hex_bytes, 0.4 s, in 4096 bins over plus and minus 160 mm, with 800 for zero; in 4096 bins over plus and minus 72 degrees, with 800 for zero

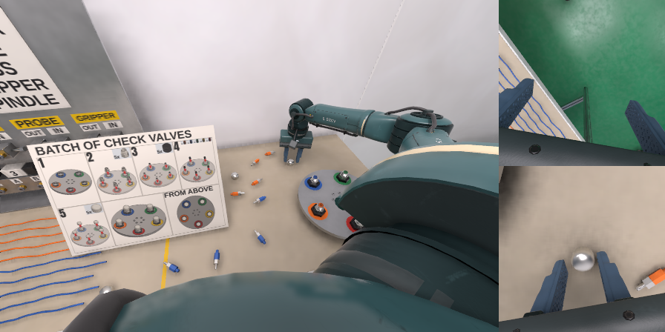R 166 504 551, 1 100 0, -99 1 11, 36. L -467 268 -149, 0 100 0, -51 0 -86, 110. Base. Head -34 45. Camera 533, 0 70 71, 100 0 0

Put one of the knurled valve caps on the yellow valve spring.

80C800887800800800ABC800800800800800800000800800800800800
